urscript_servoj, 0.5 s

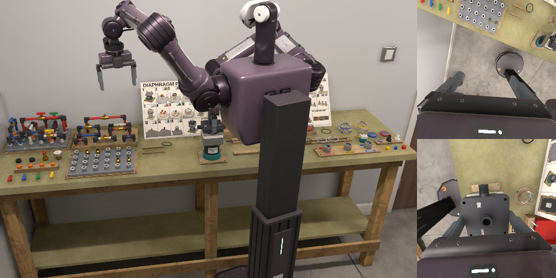R joints 111 2 -123 97 -56 17 -71, 429 24 181, 0 0 -100, 97 -26 0, 96. L joints 17 146 -11 107 -84 54 96, 314 466 497, 0 0 -100, 0 -100 0, 110. Torso joints 860. Base. Camera -1135 756 1064, 80 -36 -49, -41 -91 0
servoj([1.9457, 0.0356, -2.1472, 1.7009, -0.9714, 0.2983, -1.2331]) # right
rq_move(34) # right
servoj([0.2937, 2.5494, -0.1933, 1.8729, -1.4609, 0.9477, 1.6738]) # left
rq_move(0) # left
set_torso([0.860])
set_base([0.000, 0.000, 0.0000])

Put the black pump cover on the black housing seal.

servoj([1.9337, 0.0317, -2.1547, 1.6953, -0.9651, 0.2884, -1.2348]) # right
rq_move(56) # right
set_base([0.000, 0.000, -0.0004])
